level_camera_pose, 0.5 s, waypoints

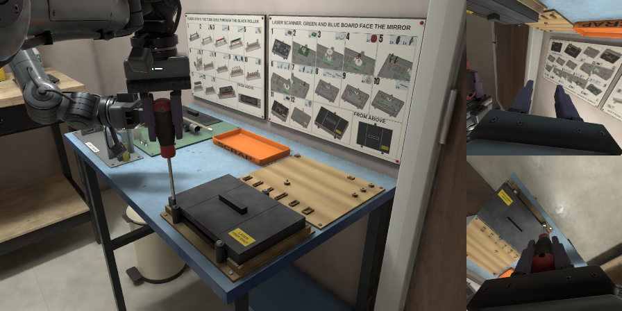R -120 200 546, 0 100 1, -99 0 -16, 31. L -141 223 733, 99 0 -11, 11 0 99, 44. Base. Camera 385, -1 41 91, 100 3 0
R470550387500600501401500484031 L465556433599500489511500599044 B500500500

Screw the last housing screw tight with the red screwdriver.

R469551387499600500444500583000 L465556433599501489511500599044
